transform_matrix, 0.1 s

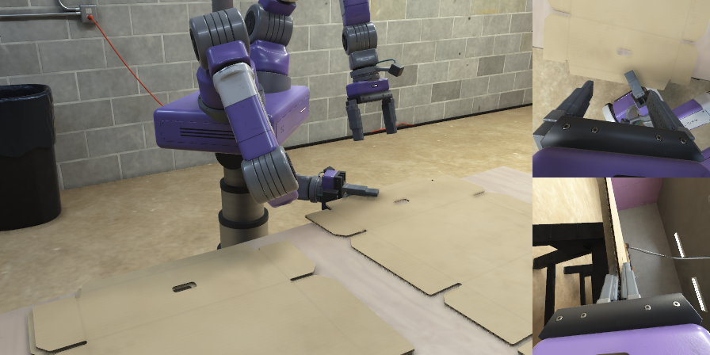R 364 -68 802, 100 -8 0, 0 0 100, 8. L 356 -23 949, 23 -21 -95, -67 -75 0, 94. Camera 455 -1181 1267, -29 89 -35, 95 30 -2
right matrix: 0.078 -0.001 0.997 0.364 0.997 -0.001 -0.078 -0.068 0.002 1.000 0.001 0.802; gripper: 0.008
left matrix: 0.708 -0.667 0.232 0.356 -0.634 -0.745 -0.206 -0.023 0.310 -0.002 -0.951 0.949; gripper: 0.094

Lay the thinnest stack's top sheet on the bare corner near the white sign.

right gripper: 0.048
left matrix: 0.708 -0.667 0.232 0.356 -0.635 -0.745 -0.205 -0.023 0.310 -0.002 -0.951 0.949
